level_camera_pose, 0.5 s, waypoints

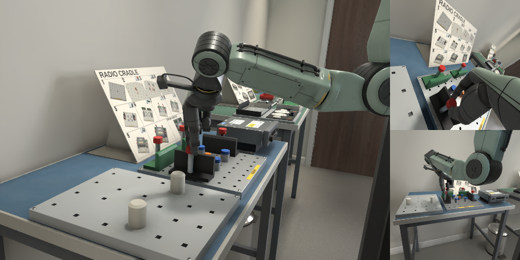R 4 233 764, 1 100 3, -11 -3 99, 8, tips 15 37 149, 24 74 150, 8 54 84, -13 50 75. Base. Camera 1157, 1 24 97, 100 -5 0
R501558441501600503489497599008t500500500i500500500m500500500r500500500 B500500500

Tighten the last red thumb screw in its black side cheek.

R501558441501600504489496599017t502494499i500506499m500500499
